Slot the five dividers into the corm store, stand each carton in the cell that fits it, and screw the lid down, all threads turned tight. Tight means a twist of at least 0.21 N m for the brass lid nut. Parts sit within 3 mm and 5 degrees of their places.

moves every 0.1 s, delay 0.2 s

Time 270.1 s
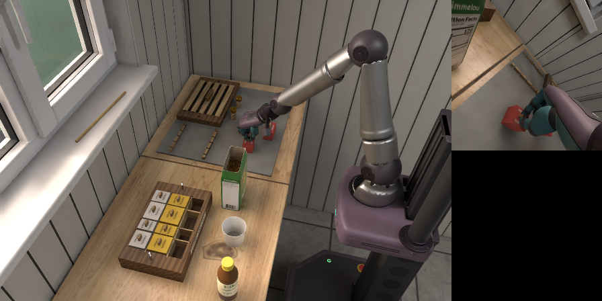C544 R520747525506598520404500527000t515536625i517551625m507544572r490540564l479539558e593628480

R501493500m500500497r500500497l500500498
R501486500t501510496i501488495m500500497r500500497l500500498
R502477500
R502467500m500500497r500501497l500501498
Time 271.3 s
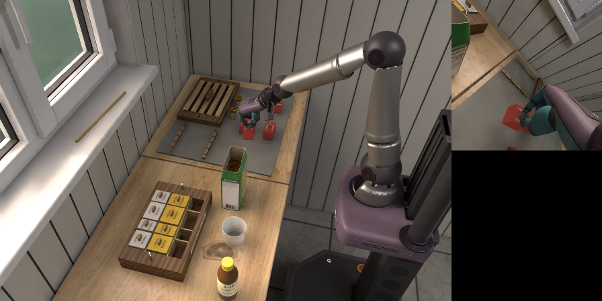C544 R520730525506598520404500527000t515538624i517554625m507545563r490541557l478541551e599623468

R501490499
R501481499
R501472499
R501473499
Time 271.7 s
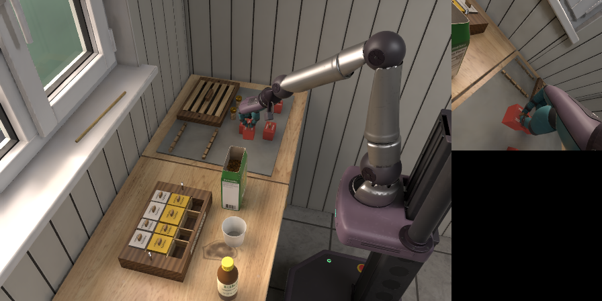C544 R520730525506598520404500527000t515539624i517555625m507545563r490542556l478542551e599623467

R501480499
hold
hold
hold
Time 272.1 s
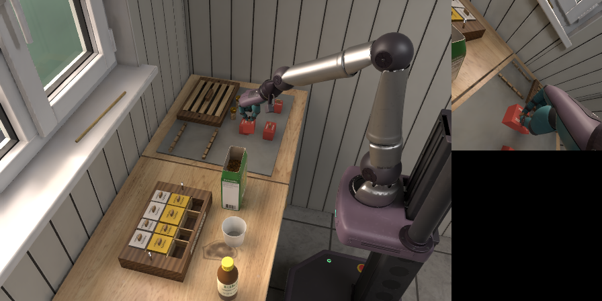C544 R520721525506598520404500527000t515539624i517555625m507545563r490542556l478542551e602622463

hold
B500496500
B500483500
B500467500
Rt503510496r500501500 B501454500
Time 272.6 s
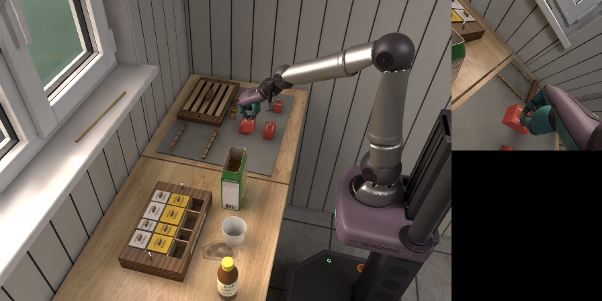C544 R520720525506598520404500527000t515539624i517555625m507545563r490542556l478542551e602622462

B501450500
B500455500
B500469501
B500487500
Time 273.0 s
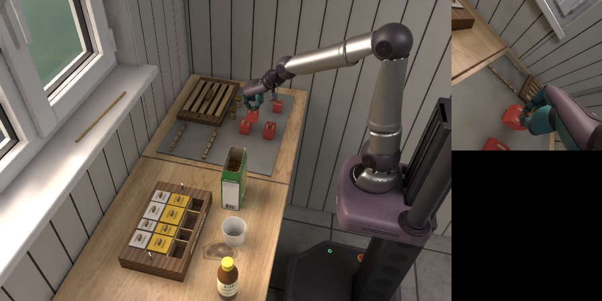C544 R525720541506598520404500527000t516539624i517555625m507545563r490543556l478542551e606622478

hold
hold
hold
hold
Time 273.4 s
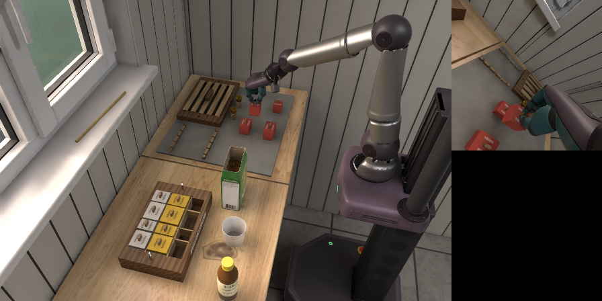C544 R527720549506598520404500527000t516538624i517555625m507545563r490543556l478542551e609622486

hold
hold
hold
R493499493499500500500
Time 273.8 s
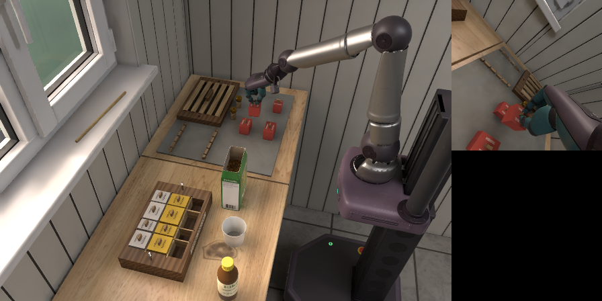C544 R527720548506598520404500527000t516538624i517555625m507545563r490543556l478542551e608622486

R484499485498500501500
R470500471496500501500
R459501460495500502500
R449500448494500502500
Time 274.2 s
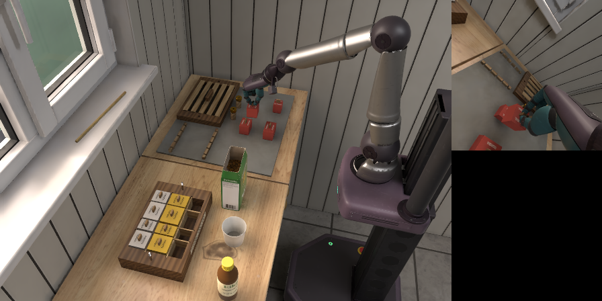C544 R524720546505598519404500527000t516538624i517555625m507545563r490543556l478542551e608622486

R444500442493500502500
R443498437493499502500
R445498434494499502500
R449498431
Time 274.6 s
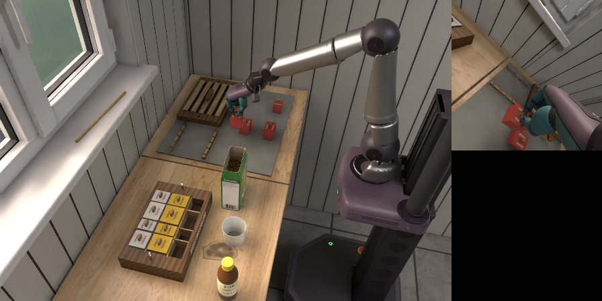C544 R506721529503599511404500527000t516538624i517555625m507545563r490543556l478542551e601623484

R453499427497500501500
R459498423499500501500
R465498419501500501500
R473498416503500500500
